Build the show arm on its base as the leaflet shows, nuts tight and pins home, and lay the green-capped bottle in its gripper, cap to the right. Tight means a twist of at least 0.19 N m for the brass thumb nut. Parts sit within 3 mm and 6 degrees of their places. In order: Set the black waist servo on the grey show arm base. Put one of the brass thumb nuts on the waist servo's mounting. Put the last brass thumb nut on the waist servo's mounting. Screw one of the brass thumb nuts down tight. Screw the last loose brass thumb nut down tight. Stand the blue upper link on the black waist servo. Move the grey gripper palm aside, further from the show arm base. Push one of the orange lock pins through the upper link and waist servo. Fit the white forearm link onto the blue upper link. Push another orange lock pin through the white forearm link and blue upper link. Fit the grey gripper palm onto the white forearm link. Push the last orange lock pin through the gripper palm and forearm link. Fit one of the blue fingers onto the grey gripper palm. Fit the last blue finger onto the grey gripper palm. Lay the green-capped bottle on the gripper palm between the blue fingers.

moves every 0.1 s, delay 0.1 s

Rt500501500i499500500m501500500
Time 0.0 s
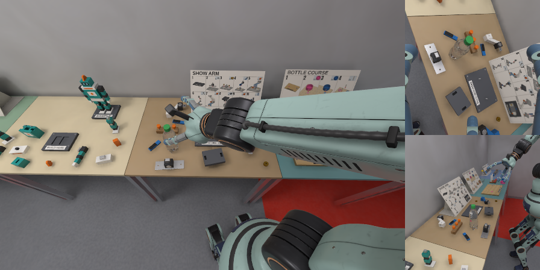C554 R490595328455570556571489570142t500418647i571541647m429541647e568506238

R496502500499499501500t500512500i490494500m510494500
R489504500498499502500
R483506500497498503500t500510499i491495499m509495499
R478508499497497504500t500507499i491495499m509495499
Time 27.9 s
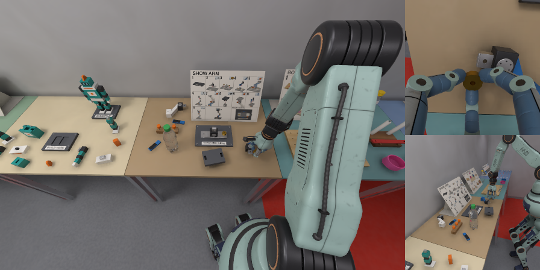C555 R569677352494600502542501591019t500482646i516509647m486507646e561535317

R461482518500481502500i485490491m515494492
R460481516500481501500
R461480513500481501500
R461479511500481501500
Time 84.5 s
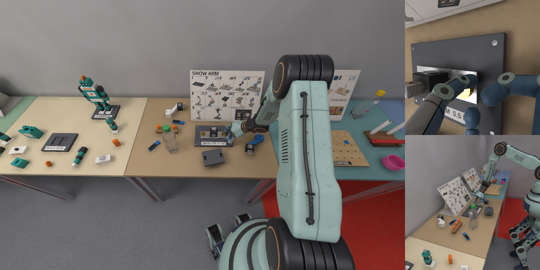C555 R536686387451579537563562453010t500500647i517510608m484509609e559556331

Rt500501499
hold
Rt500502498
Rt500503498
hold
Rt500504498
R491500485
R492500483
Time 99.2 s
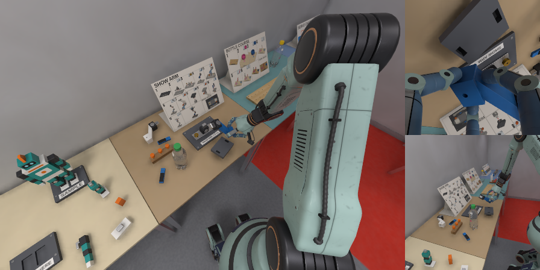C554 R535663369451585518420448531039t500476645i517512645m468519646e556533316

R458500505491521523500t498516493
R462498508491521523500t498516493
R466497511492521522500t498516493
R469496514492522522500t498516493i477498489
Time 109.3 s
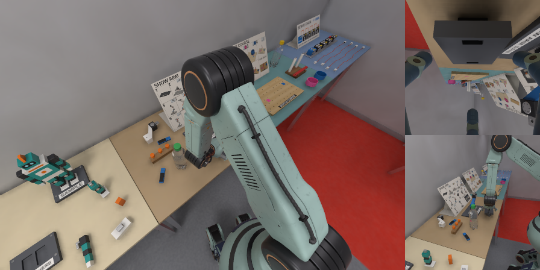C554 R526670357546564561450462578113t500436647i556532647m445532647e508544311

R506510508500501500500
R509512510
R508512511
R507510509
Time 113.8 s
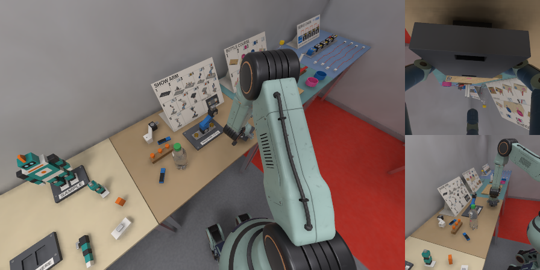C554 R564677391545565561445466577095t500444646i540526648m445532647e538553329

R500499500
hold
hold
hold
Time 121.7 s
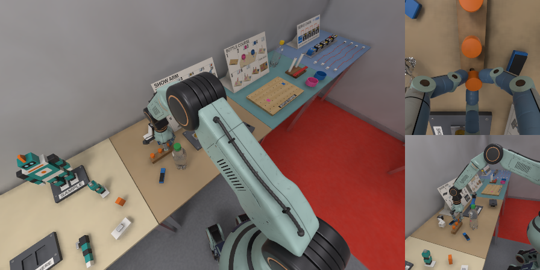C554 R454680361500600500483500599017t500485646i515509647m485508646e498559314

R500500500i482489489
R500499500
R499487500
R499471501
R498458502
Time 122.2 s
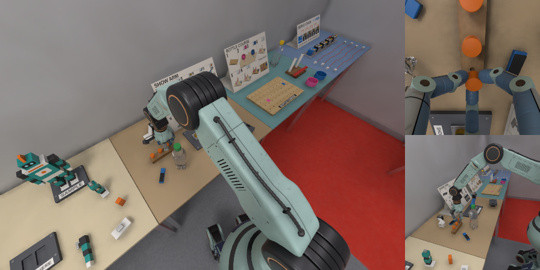C555 R454678361500600500483500599016t500485646i515509646m486508646e499558313

R497450503
R497446504
R497445504
R498446502
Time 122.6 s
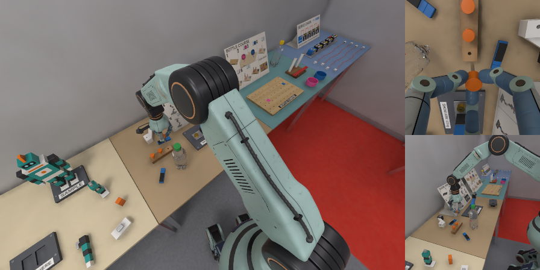C554 R453657362500600500483500599016t500485646i515509646m486508646e503547309

R500446500
R502445498
R504448495498500500500
R510465484491497501500
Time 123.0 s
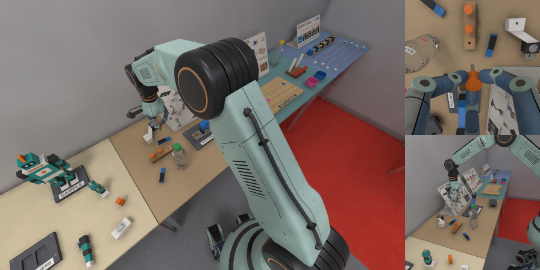C554 R453633362500600500483500599016t500485646i515509646m486508646e508537303

R517486473483494504500
R519507465476493508500
R519519460473492512500
R516521460473493516500
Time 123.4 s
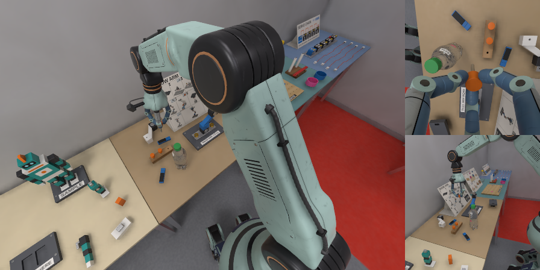C554 R458624353496599483477515596016t500485646i515509646m486508646e514532302

R513516462474495520500
R509509467477498523500
R506503472479501526500
R503498480483505528500
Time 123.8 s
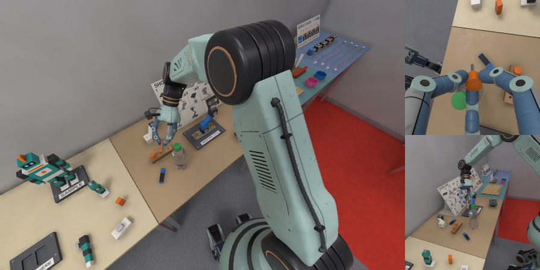C554 R463631334473579445459543581016t500485646i515509646m486508646e519533307

R502495487487508530500
R502492495492511530500
R502490503495514529500
R504490510498517528500
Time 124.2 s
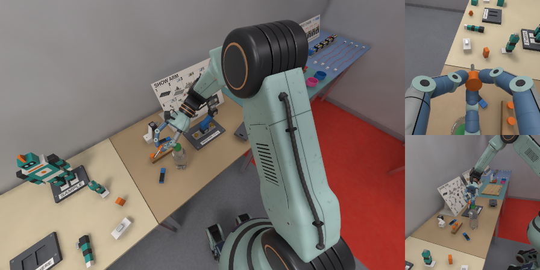C554 R463627327439548437449538578016t500485646i515509646m486508646e526535312

R507490516502519526500
R510490521505522523500
R514491525507524520500
R519494528510525517500
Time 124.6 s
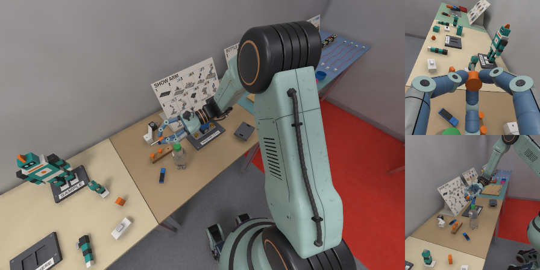C555 R465622333414522455459520589016t500485646i515509646m486508646e533536316

R523496531512527514500
R527497531512528511500
R532500531513529507500
R537502530514528503500
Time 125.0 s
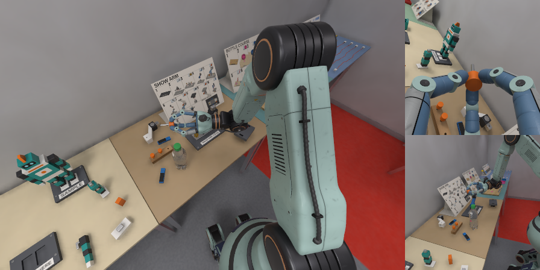C554 R475619349400502499499497600016t500485646i515509646m486508646e540537318

R541504528514529501500
R544505525513529498500
R546506522512528495500
R547507518511527492500
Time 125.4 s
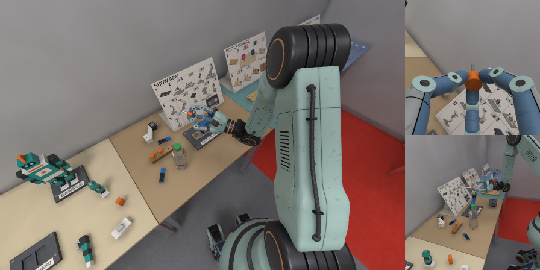C555 R493620363409496541540477589016t500485646i515509646m486508646e547538320

R548510515510526490500
R544517513508523490500
R538526512506519491500
R524538511504512494500
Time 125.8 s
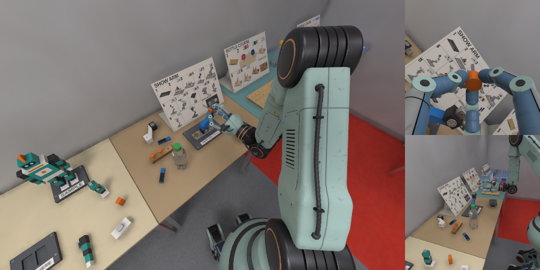C554 R514625371430498571565458563016t500485646i515509646m486508646e553540322

R509549510
R502555507
R500554503
R499555498
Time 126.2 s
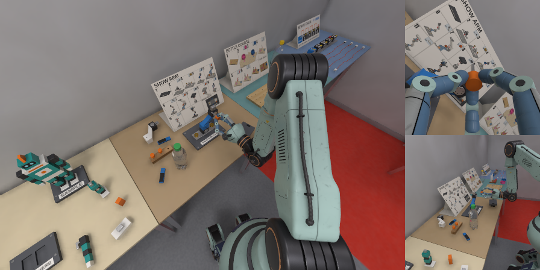C555 R521645375437499578569452555016t500485646i515509646m486508646e556559333

R498554496
R497552496
R494545498499501499500
R492531502
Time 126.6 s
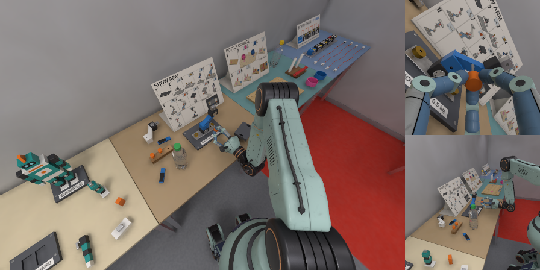C554 R520668374437499578569452555016t500485646i515509646m486508646e556584341

R490517506
R493507506
R497502502500500500500
R500500500
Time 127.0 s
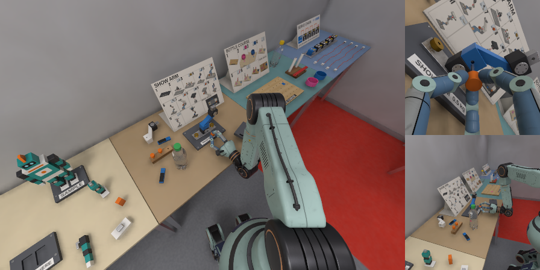C554 R517677376438500578569452554016t500485646i515509646m486508646e552592342

Ri482488489m518491490
hold
R498499501500501500500
R497499503500502500500
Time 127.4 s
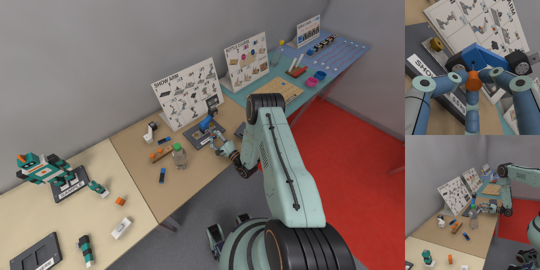C554 R517677376438499578569452554016t500485646i515509646m486508646e552592342

R496500504499502500500
R496500504499502500500
R496500504
R496500505
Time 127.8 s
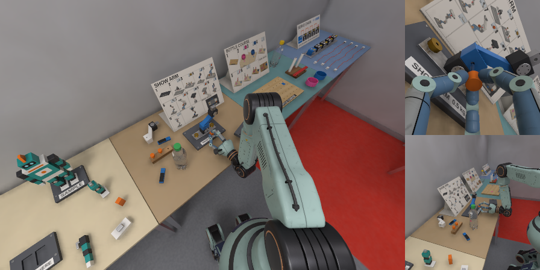C554 R515677378440500580570452553016t500485646i515509646m486508646e549592342

R496500505
R496500504
R497500504
R497500504
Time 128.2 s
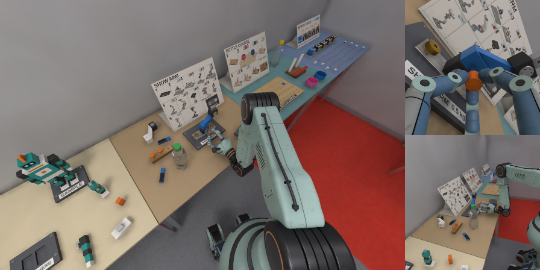C554 R513677380440500580571452553016t500485646i515509646m486508646e547592341

R497500504
R496500504
R496500504
R497500504
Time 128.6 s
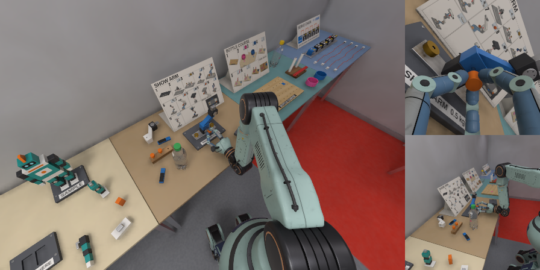C554 R512677381440500580571452553016t500485646i515509646m486508646e546591341

R497500504
R496500504
R496500504
R497500504
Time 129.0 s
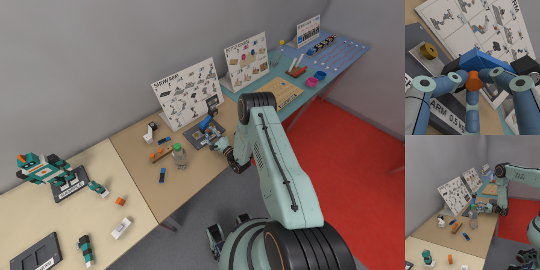C554 R511677383440500580571452552016t500485646i515509646m486508646e544591341

R497500504
R497500504
R496500504
R496500504
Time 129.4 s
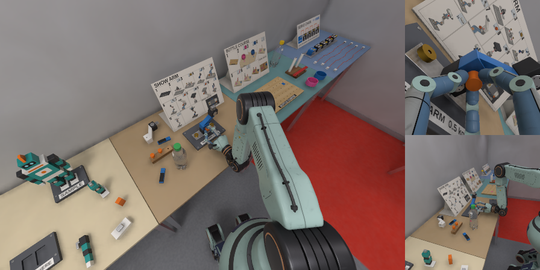C554 R509677385440500580571452553016t500485646i515508646m486508646e543591341

R497500504
R500500500t501514493i482489489m517490490
hold
hold
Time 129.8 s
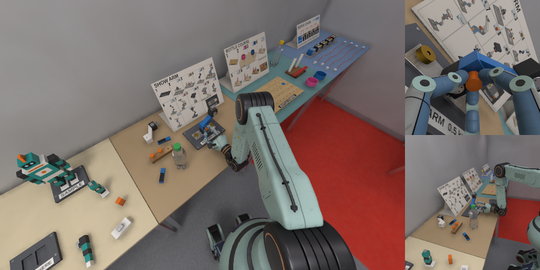C554 R509677386440500580571453552016t500485646i515509646m486508646e543591341

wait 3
Rt500509496i489493494m511494494
Rt500501499i498499499m502499499
Rt500498500i501501500m499501500
Rt500496500i503502500m497502500
Rt500492500i507504500m493504500
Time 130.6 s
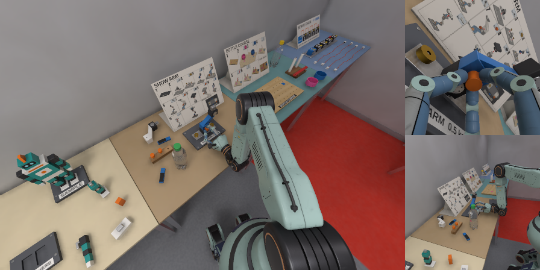C554 R509677385440500580571452552019t500484646i516510646m485508646e543591341

Rt500491500i508504500m492505500
Ri504502500m495503500
hold
hold
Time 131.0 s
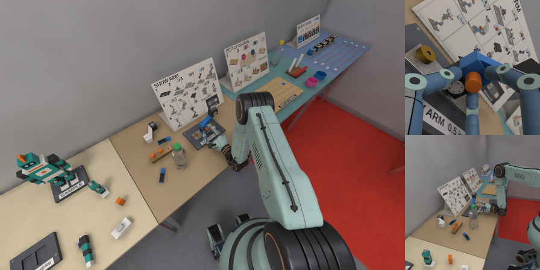C554 R509677386440500580571452553036t500475646i523513646m478513646e543591341

hold
R503500497
R509500488
R514499481
R516499480
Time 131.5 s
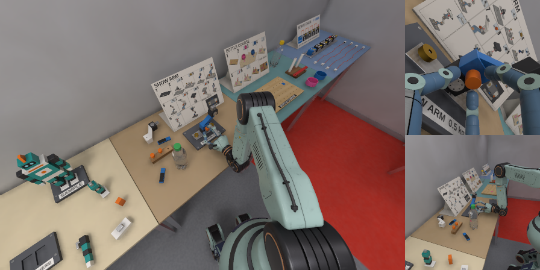C554 R510677383440500580571452553036t500474646i523513646m477513646e544591341

R513500485
R506501493
R501500498
hold
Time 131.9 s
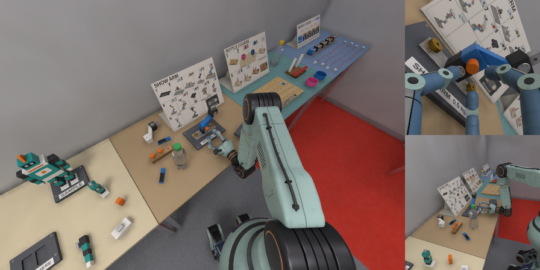C554 R515677377440500580571452553036t500474646i523513646m477513646e549592342

R500500500
R500497498500499500500t500489500i509505500m491506500
R499489493501497501500t500480500i517510500m483510500
R494478490501494502500
R484466492500490504500
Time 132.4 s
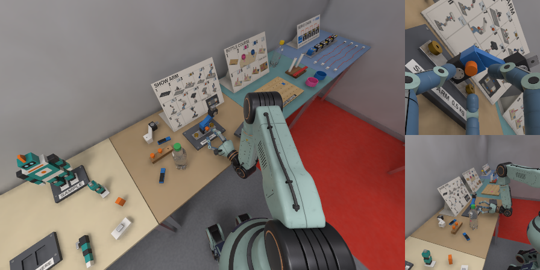C554 R515676376439500580570452553047t500468646i527516646m473516646e550590341

R475458496501487505500t500497500i504502500m496502500
R471455496501486504500
R471455494501486503500
R472455491501486503500
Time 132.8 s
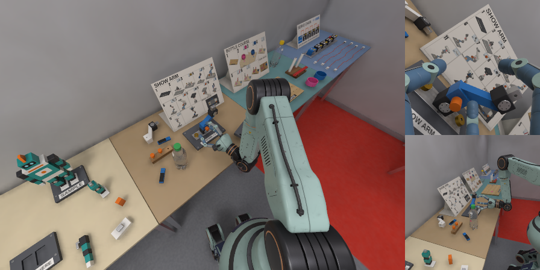C554 R505658372427495568562456565075t500454646i539523646m461523646e548575339

R472455488501485503500
R473456484501485502500
R474457482501485501500
R475458479501485501500
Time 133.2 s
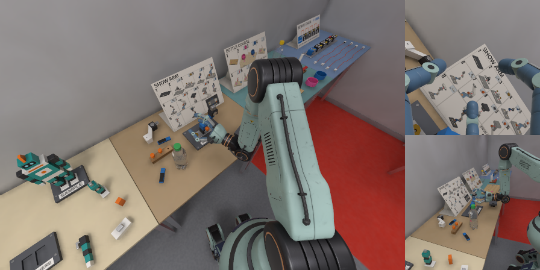C554 R493639367414492551549457576075t500454646i540523646m460523646e544557332

R477459475501485500500
R479460472501485499500
R480460469502485498500
R481462466502485498500
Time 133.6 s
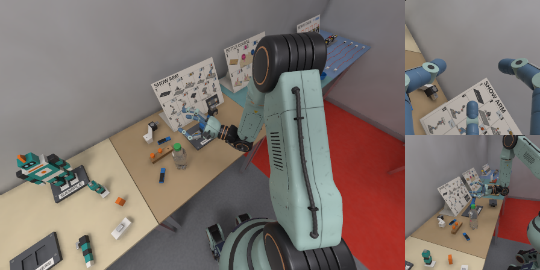C554 R483621355405492531531456584075t500454646i540523646m460523646e541540321

R482466465502484497500
R480471463503481496500
R478480463505476495500
R476492467508472493500
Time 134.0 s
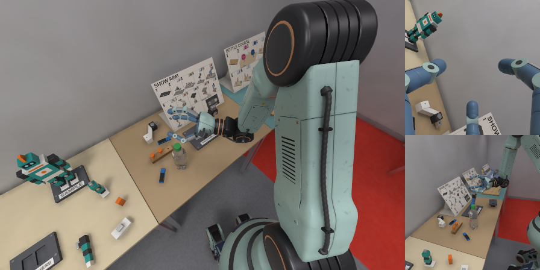C554 R474606339400496507508452587075t500454646i540523646m460523646e540526307

R477503472509471492500
R480509476510471491500
R484511478512471489500
R488513482514472488500
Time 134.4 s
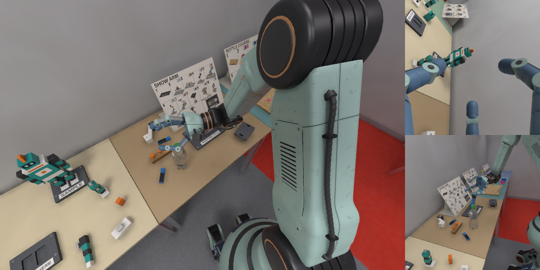C554 R465606325406509467467443575075t500454646i540523646m460523646e535525304

R491514487515473488500
R494515492516474488500
R496514498517476487500
R497514504519478487500
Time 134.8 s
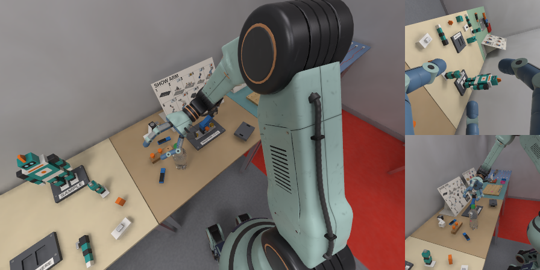C554 R461613318430535438432439541075t500454646i540523646m460523646e529526304

R497513510521479488500
R496510517523480488500
R493511525523482488500
R489518532522485490500
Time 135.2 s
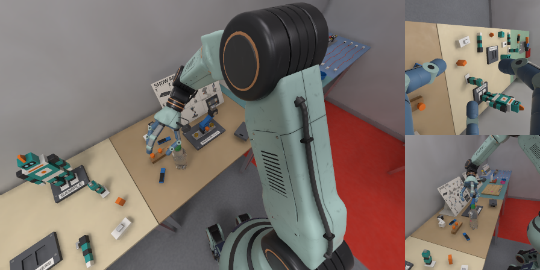C554 R461619322460566436415447498075t500454646i540523646m460523646e523527302

R485526537521488492500
R483531537518492494500
R482535535516494496500
R480537534515494498500
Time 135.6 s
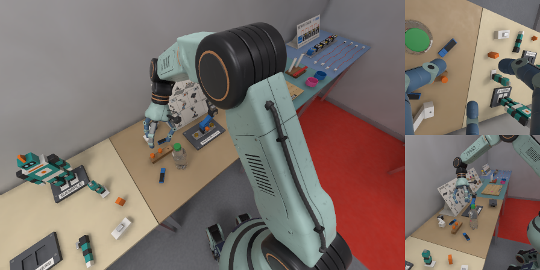C554 R455629337480586453413463468076t500454646i540523646m460523646e514535306

R479537535515494498500
R478536534515494498500
R477537533516494499500
R476536533516494499500
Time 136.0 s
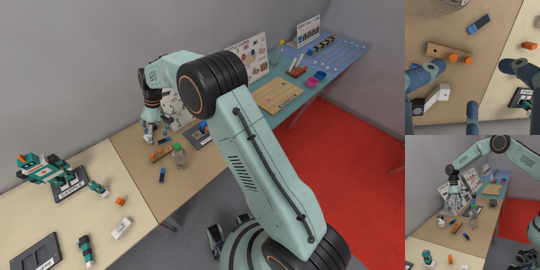C554 R446645353488595471416475453076t500454646i540523646m460523646e505548311

R474536532516493500500
R473536531517492500500
R473537529517492500500
R473536525515493501500
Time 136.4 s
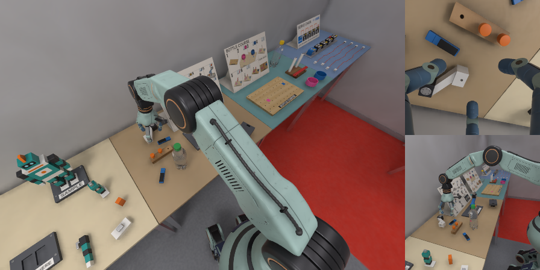C554 R435660368491599493421488439076t500454646i540523646m460523646e496563314

R477535520512494502500
R485531513508496501500
R492524507505498501500
R497513503
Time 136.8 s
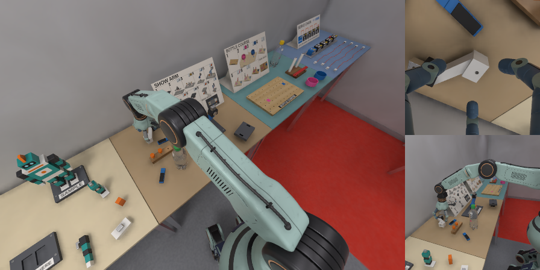C554 R425674377490599509428499431076t500454646i540523646m460523646e489579315

hold
hold
hold
R498508500t500505500i496498500m504498500
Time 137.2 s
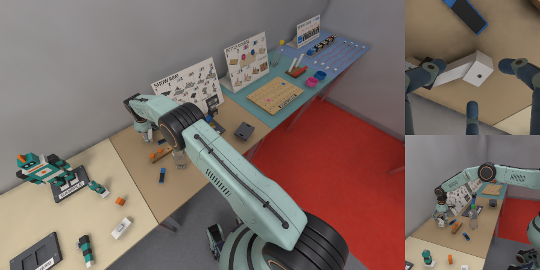C554 R424678378489599511428500431076t500454646i540523646m460523646e489582315

R497516500
R497520501t500505500i496498500m504498500
R498519502t500505500i496498500m504498500
R499515501i496498500m504498500
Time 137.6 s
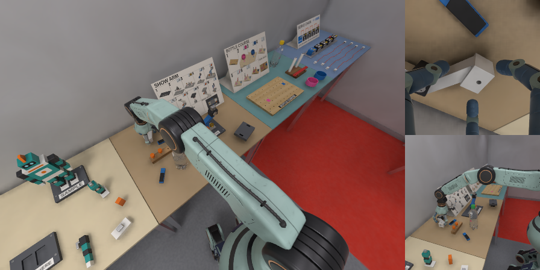C554 R424683378489599511428500431067t500459646i536521646m464521646e488587315

R499511501t500505500i496498500m504498500
R499506501t500505500i496498500m504498500
Rt500504500i496497500m504498500
Rt500504500i496497500m504497500
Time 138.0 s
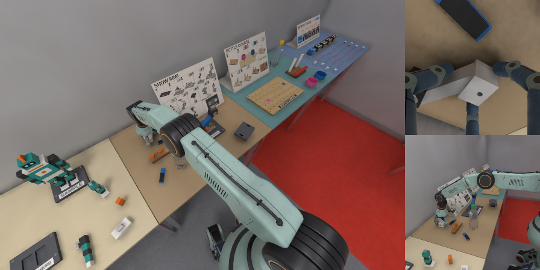C554 R423688378489599511428500431057t500465646i532519646m468519646e487593315

Rt500504500i496497500m504497500
Rt500504500i499500500m504498500
Rt500504500i500501500m500501500
Rt500506498i491495497m508495497
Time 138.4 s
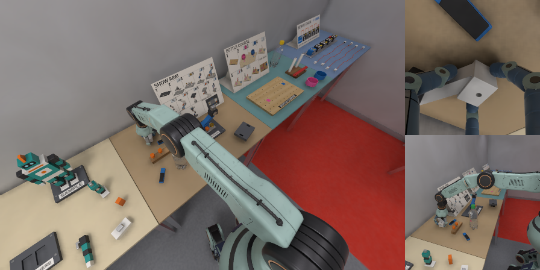C554 R423688378489599511428500431049t500469646i530516647m471516647e487593315

Rt500516494i476487490m522487490
Rt500525488i465480480m534480480
Rt500526487i465482479m536481478
Rt500524488i466484480
R500498500m535482479
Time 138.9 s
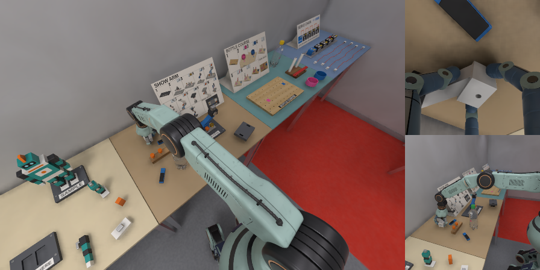C554 R423688378489599511428500431042t500474645i527513645m473514646e487593315

R500487500
R499473501i465485480
R500459500
R501450499
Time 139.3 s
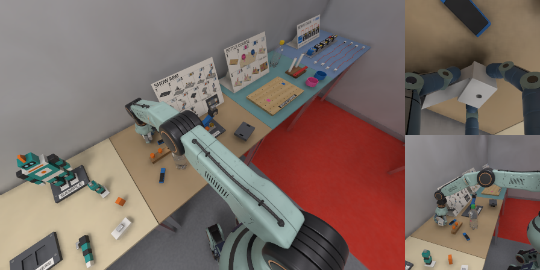C555 R423682379489599511428499431042t500474645i527513645m473515646e488588315

R502446497
R503447496i465486480m536481479
R505447494
R506446493
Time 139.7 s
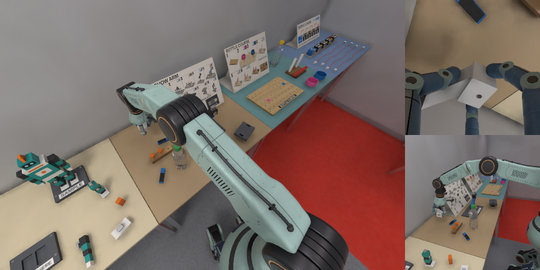C554 R424661378489599511428499431042t500474645i527513645m473515646e490571313

R508446491
R509447490i464487480m536482479
R511448489
R512450488
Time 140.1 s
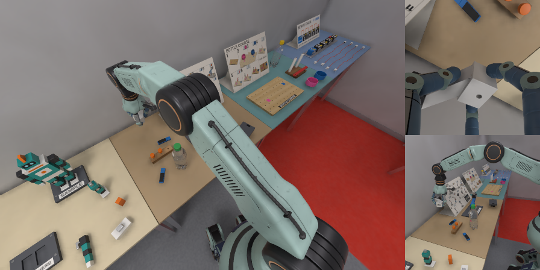C554 R427637374488599511428499431041t500474645i527513645m473515646e495554308

R515451486499500500500
R517454484498503501500
R520467485494511503500
R522481487488519505500t500522490i464488480
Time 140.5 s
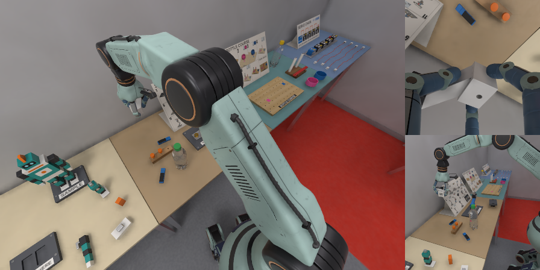C554 R433617368488599510427498432041t500475645i526514646m473515646e503539302

R521493490485524506500
R519499491484527506500
R517500492484527506500
R516499493484527506500
